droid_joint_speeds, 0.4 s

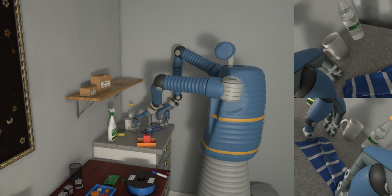R joints 122 13 -16 120 -34 37 10, 560 -426 896, -5 -1 -100, 99 11 -5, 0, tips 25 64 199, 38 79 199, 7 77 198, -22 81 193. L joints 95 -13 53 71 -115 -48 91, 693 -235 899, -3 1 -100, -97 24 3, 97, tips 26 -41 198, 37 -165 199, 10 -164 200, -22 -166 193. Torso joints 400. Camera 129 1709 1637, 26 -94 -21, -96 -27 0

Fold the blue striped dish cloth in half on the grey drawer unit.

[0.00, 0.00, 0.00, 0.00, 0.00, 0.00, 0.00, 1.00, 0.000, 0.000, 0.000, 0.000, 0.000, 0.000, 0.000, 0.000, 0.000, 0.000, 0.000, 0.000, 0.01, 0.01, 0.01, 0.00, 0.04, 0.01, -0.05, 0.40, 0.000, 0.014, 0.001, 0.001, 0.034, 0.002, -0.006, 0.012, -0.004, 0.000, 0.032, 0.000, 0.000]
